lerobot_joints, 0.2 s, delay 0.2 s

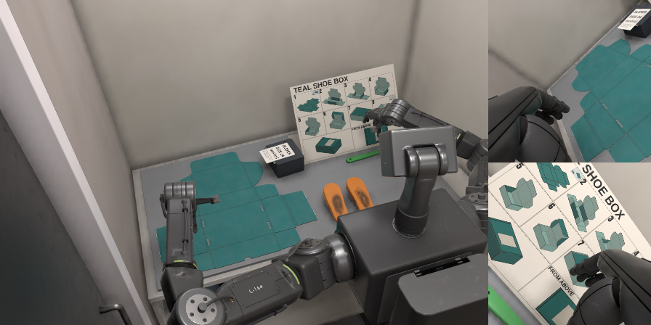R joints 70 46 -64 90 44 -65 35, 658 -250 171, 18 -11 -98, 98 11 16, 81, tips 13 -10 103, 18 89 104, 3 90 105, -11 90 102, -24 88 86. L joints 57 121 -43 123 106 -58 12, 351 446 303, 0 0 -100, -100 0 0, 81, tips 13 10 103, 18 -89 104, 3 -90 105, -11 -90 102, -24 -88 86. Torso joints 730. Base. Camera -482 440 1203, 73 -13 -67, -26 -96 -9
{"right_j1.pos": 69.9, "right_j2.pos": 46.4, "right_j3.pos": -64.1, "right_j4.pos": 90.1, "right_j5.pos": 44.2, "right_j6.pos": -65.3, "right_j7.pos": 35.3, "right_grip.pos": 100, "right_thumb_x.pos": 12.6, "right_thumb_y.pos": -10.4, "right_thumb_z.pos": 103.3, "right_index_x.pos": 17.7, "right_index_y.pos": 89.1, "right_index_z.pos": 104.2, "right_middle_x.pos": 3.3, "right_middle_y.pos": 89.7, "right_middle_z.pos": 105.2, "right_ring_x.pos": -10.5, "right_ring_y.pos": 90.1, "right_ring_z.pos": 102.1, "right_little_x.pos": -23.7, "right_little_y.pos": 88.0, "right_little_z.pos": 85.7, "left_j1.pos": 56.6, "left_j2.pos": 121.4, "left_j3.pos": -43.4, "left_j4.pos": 123.5, "left_j5.pos": 106.5, "left_j6.pos": -58.1, "left_j7.pos": 11.7, "left_grip.pos": 100, "left_thumb_x.pos": 12.6, "left_thumb_y.pos": 10.3, "left_thumb_z.pos": 103.3, "left_index_x.pos": 17.7, "left_index_y.pos": -89.0, "left_index_z.pos": 104.3, "left_middle_x.pos": 3.4, "left_middle_y.pos": -89.5, "left_middle_z.pos": 105.3, "left_ring_x.pos": -10.6, "left_ring_y.pos": -90.1, "left_ring_z.pos": 102.1, "left_little_x.pos": -23.7, "left_little_y.pos": -87.9, "left_little_z.pos": 85.7, "t1.pos": 730.0, "forward.pos": 0.0, "left.pos": 0.0, "turn_left.pos": 0.0}

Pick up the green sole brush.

{"right_j1.pos": 68.3, "right_j2.pos": 48.3, "right_j3.pos": -61.4, "right_j4.pos": 88.9, "right_j5.pos": 53.5, "right_j6.pos": -71.0, "right_j7.pos": 36.7, "right_grip.pos": 100, "right_thumb_x.pos": 12.5, "right_thumb_y.pos": -10.3, "right_thumb_z.pos": 103.3, "right_index_x.pos": 17.8, "right_index_y.pos": 89.0, "right_index_z.pos": 104.3, "right_middle_x.pos": 3.3, "right_middle_y.pos": 89.5, "right_middle_z.pos": 105.3, "right_ring_x.pos": -10.6, "right_ring_y.pos": 89.9, "right_ring_z.pos": 102.2, "right_little_x.pos": -23.7, "right_little_y.pos": 87.8, "right_little_z.pos": 85.8, "left_j1.pos": 56.5, "left_j2.pos": 121.3, "left_j3.pos": -42.9, "left_j4.pos": 123.3, "left_j5.pos": 106.7, "left_j6.pos": -58.5, "left_j7.pos": 11.7, "left_grip.pos": 100, "left_thumb_x.pos": 12.6, "left_thumb_y.pos": 10.3, "left_thumb_z.pos": 103.3, "left_index_x.pos": 17.7, "left_index_y.pos": -89.0, "left_index_z.pos": 104.3, "left_middle_x.pos": 3.4, "left_middle_y.pos": -89.5, "left_middle_z.pos": 105.3, "left_ring_x.pos": -10.6, "left_ring_y.pos": -90.1, "left_ring_z.pos": 102.1, "left_little_x.pos": -23.7, "left_little_y.pos": -87.9, "left_little_z.pos": 85.7, "t1.pos": 727.9, "forward.pos": 0.1, "left.pos": 0.0, "turn_left.pos": 0.0}
